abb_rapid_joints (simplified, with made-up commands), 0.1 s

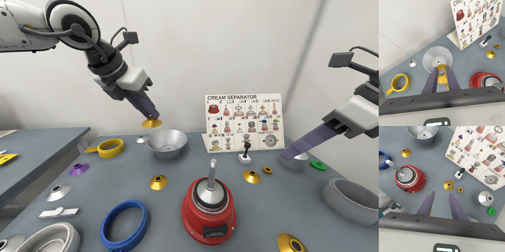R joints 126 75 -89 118 -71 92 17, 410 -287 997, 36 22 -91, 52 -86 0, 46. L joints 133 35 -108 94 -72 66 31, 561 103 1047, 51 -26 -82, -46 -89 -1, 25. Torso joints 209. Base. Camera 161 -5 1207, 89 -5 -46, -5 -100 0
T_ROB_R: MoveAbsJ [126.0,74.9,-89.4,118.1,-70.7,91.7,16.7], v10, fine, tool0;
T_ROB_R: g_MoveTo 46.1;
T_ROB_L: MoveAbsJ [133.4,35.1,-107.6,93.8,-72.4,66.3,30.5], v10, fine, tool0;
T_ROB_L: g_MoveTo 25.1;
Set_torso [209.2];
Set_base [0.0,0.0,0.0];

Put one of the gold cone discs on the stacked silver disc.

T_ROB_R: MoveAbsJ [126.3,75.6,-89.2,112.8,-72.8,95.7,14.8], v300, fine, tool0;
T_ROB_L: MoveAbsJ [135.2,33.7,-106.0,99.3,-70.6,64.6,33.1], v400, fine, tool0;
T_ROB_L: g_MoveTo 15.3;
Set_base [-0.2,0.1,0.0];
